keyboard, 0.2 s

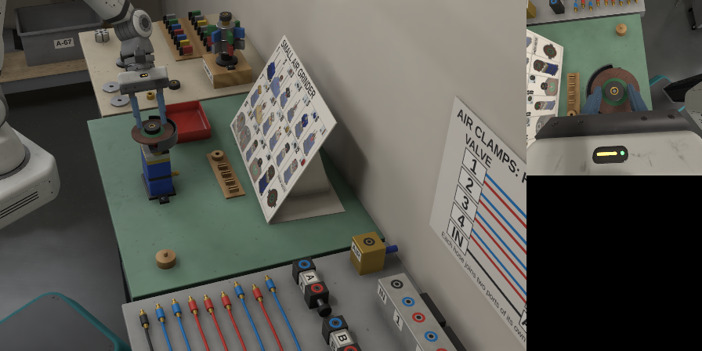R -255 939 1400, 18 82 -54, -95 0 -32, 46. Base. Camera 1128, 0 62 79, 100 -1 0

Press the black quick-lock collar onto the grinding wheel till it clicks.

> r11
